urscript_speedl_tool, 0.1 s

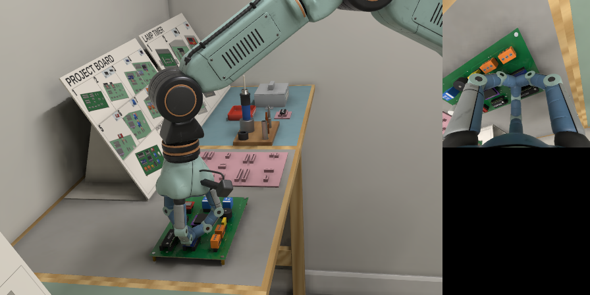R -89 477 835, 0 100 0, -95 0 -30, 0, tips 0 -7 132, 5 3 133, -5 2 133. Camera 1354, -3 36 93, 100 8 0

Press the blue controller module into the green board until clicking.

speedl(in_tool([-0.005, -0.002, -0.004, 0.00, 0.00, 0.00]), a=5)
rq_move(255)
set_thumb([0.000, -0.066, 0.041])
set_index([0.079, 0.048, 0.066])
set_middle([-0.079, 0.040, 0.058])
